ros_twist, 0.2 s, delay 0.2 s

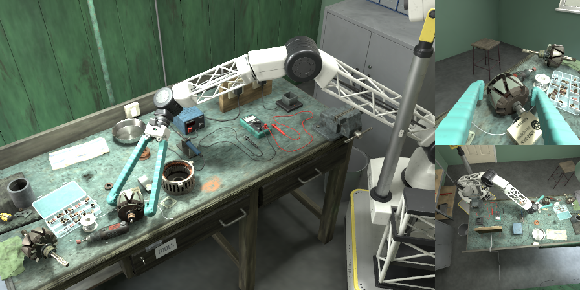R -484 1123 52, -84 15 -52, 20 98 -3, 126. Camera -1452 581 1199, 75 17 -64, 20 -98 -3

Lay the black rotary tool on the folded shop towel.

twist: {linear: {x: -0.001, y: 0.002, z: 0.000}, angular: {x: 0.00, y: 0.00, z: 0.00}}
gripper: {position: 0.087}
